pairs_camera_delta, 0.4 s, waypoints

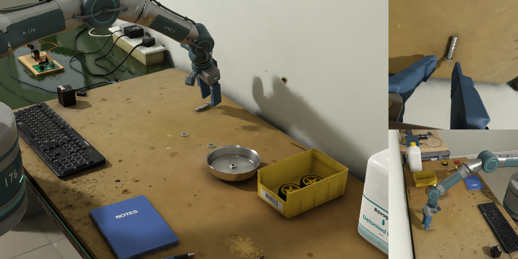R 42 -115 2127, 12 62 78, -61 -58 55, 36. Camera 975, 0 -87 -49

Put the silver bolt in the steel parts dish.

position x=+4 y=+21 z=+22 grip=-9
